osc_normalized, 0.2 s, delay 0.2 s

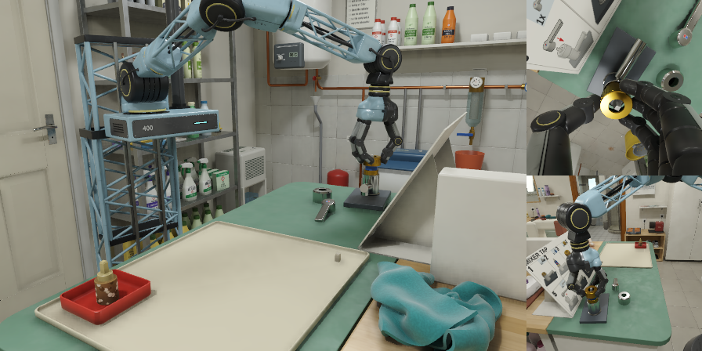R 745 375 991, -2 -5 -100, -66 -75 5, 44, tips 0 -31 175, 30 16 175, 0 36 179, -30 19 176. Camera 1378 -645 1216, -72 65 -23, 68 74 -2

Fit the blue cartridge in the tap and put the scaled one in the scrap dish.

[-0.003, 0.004, -0.029, 0.000, 0.000, 0.000, 0.62, 0.000, 0.000, 0.000, 0.000, 0.000, 0.000, 0.000, 0.000, 0.000, 0.000, 0.000, 0.000]
